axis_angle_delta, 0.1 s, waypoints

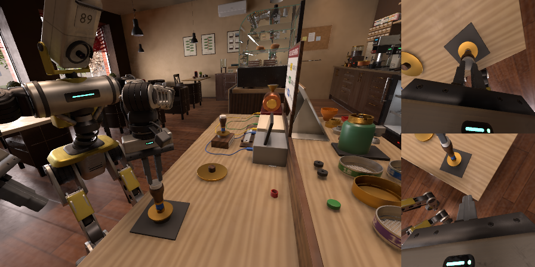R 471 -240 176, 28 50 -82, 87 -48 0, 0. L 538 -23 139, 0 0 -100, -41 -91 0, 15. Base. Camera 899 -241 406, -62 70 -36, 77 64 -6

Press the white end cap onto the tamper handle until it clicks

right position: 0.0 0.0 -0.1
left position: 0.0 0.0 -0.1; rotation: -0.40 -0.92 0.00 1.0; gripper: 4.0
base: 0.0 0.0 0.0
